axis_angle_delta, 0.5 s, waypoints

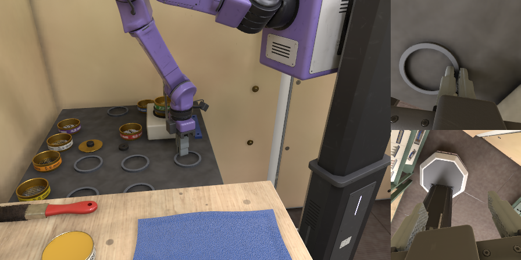R 290 -80 1126, 0 0 -100, 34 -94 0, 94. L 222 366 795, 0 0 -100, 100 -3 0, 8. Base. Camera -528 729 1339, 76 -42 -49, -48 -88 -1

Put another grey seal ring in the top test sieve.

right position: 0.0 0.0 0.0
left position: 0.8 -1.2 1.8; rotation: -0.42 -0.01 -0.91 4.3; gripper: 0.6
base: 0.0 0.0 0.0
